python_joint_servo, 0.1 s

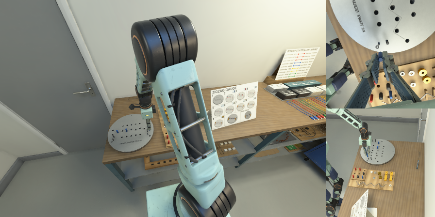R joints -25 27 -11 113 7 41 100, 457 119 109, 0 -1 -100, 100 -1 0, 10. Torso joints 441. Base. Camera 1 118 694, 71 -15 -69, -20 -98 0
arm.servo_j([-0.436, 0.474, -0.191, 1.970, 0.122, 0.715, 1.753])
arm.gripper.move(0.010)
torso.move(0.441)
base.move(0.000, 0.000, 0.000)

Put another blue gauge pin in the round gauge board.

arm.servo_j([-0.493, 0.554, -0.181, 1.830, 0.132, 0.768, 1.825])
arm.gripper.move(0.000)
